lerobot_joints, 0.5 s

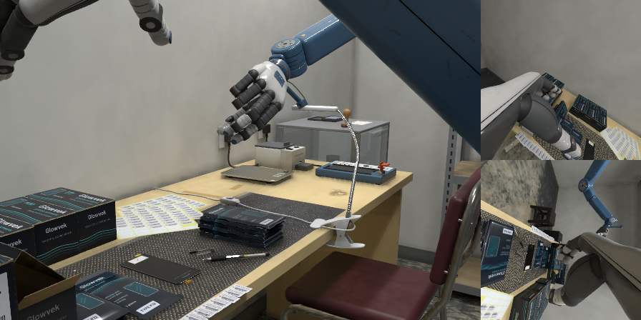R joints 36 101 -62 117 -12 24 23, 609 -488 250, 79 6 -61, -4 100 4, 83, tips 22 14 177, 34 118 178, 8 118 178, -14 57 94, -30 55 85. L joints 52 19 -23 93 56 -75 56, 859 19 431, -4 -80 -60, -100 1 5, 136, tips 21 15 175, 30 -148 177, 6 -149 178, -18 -150 173, -40 -147 146. Torso joints 404. Camera 798 593 404, -19 -96 -20, -98 19 0
{"right_j1.pos": 36.3, "right_j2.pos": 100.6, "right_j3.pos": -61.6, "right_j4.pos": 116.7, "right_j5.pos": -12.4, "right_j6.pos": 24.4, "right_j7.pos": 23.0, "right_grip.pos": 61, "right_thumb_x.pos": 21.5, "right_thumb_y.pos": 14.0, "right_thumb_z.pos": 176.9, "right_index_x.pos": 33.7, "right_index_y.pos": 118.4, "right_index_z.pos": 178.0, "right_middle_x.pos": 8.5, "right_middle_y.pos": 118.1, "right_middle_z.pos": 177.9, "right_ring_x.pos": -14.4, "right_ring_y.pos": 57.0, "right_ring_z.pos": 94.1, "right_little_x.pos": -30.1, "right_little_y.pos": 55.4, "right_little_z.pos": 84.9, "left_j1.pos": 51.5, "left_j2.pos": 18.5, "left_j3.pos": -23.0, "left_j4.pos": 93.5, "left_j5.pos": 56.3, "left_j6.pos": -74.6, "left_j7.pos": 55.7, "left_grip.pos": 100, "left_thumb_x.pos": 21.3, "left_thumb_y.pos": 15.4, "left_thumb_z.pos": 175.3, "left_index_x.pos": 29.9, "left_index_y.pos": -148.4, "left_index_z.pos": 177.0, "left_middle_x.pos": 5.6, "left_middle_y.pos": -149.0, "left_middle_z.pos": 177.9, "left_ring_x.pos": -17.8, "left_ring_y.pos": -149.9, "left_ring_z.pos": 172.6, "left_little_x.pos": -39.9, "left_little_y.pos": -147.0, "left_little_z.pos": 145.9, "t1.pos": 404.0}

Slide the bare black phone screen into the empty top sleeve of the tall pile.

{"right_j1.pos": 41.9, "right_j2.pos": 91.6, "right_j3.pos": -68.4, "right_j4.pos": 118.0, "right_j5.pos": 6.1, "right_j6.pos": 6.9, "right_j7.pos": 15.5, "right_grip.pos": 61, "right_thumb_x.pos": 21.6, "right_thumb_y.pos": 13.6, "right_thumb_z.pos": 176.8, "right_index_x.pos": 33.6, "right_index_y.pos": 118.5, "right_index_z.pos": 178.0, "right_middle_x.pos": 8.5, "right_middle_y.pos": 118.2, "right_middle_z.pos": 177.9, "right_ring_x.pos": -14.0, "right_ring_y.pos": 56.9, "right_ring_z.pos": 94.0, "right_little_x.pos": -30.0, "right_little_y.pos": 55.4, "right_little_z.pos": 84.6, "left_j1.pos": 51.5, "left_j2.pos": 18.6, "left_j3.pos": -23.0, "left_j4.pos": 93.6, "left_j5.pos": 56.3, "left_j6.pos": -74.6, "left_j7.pos": 55.8, "left_grip.pos": 100, "left_thumb_x.pos": 21.3, "left_thumb_y.pos": 15.4, "left_thumb_z.pos": 175.3, "left_index_x.pos": 29.9, "left_index_y.pos": -148.4, "left_index_z.pos": 177.0, "left_middle_x.pos": 5.6, "left_middle_y.pos": -149.0, "left_middle_z.pos": 177.9, "left_ring_x.pos": -17.8, "left_ring_y.pos": -149.9, "left_ring_z.pos": 172.6, "left_little_x.pos": -39.9, "left_little_y.pos": -147.0, "left_little_z.pos": 145.9, "t1.pos": 404.1}
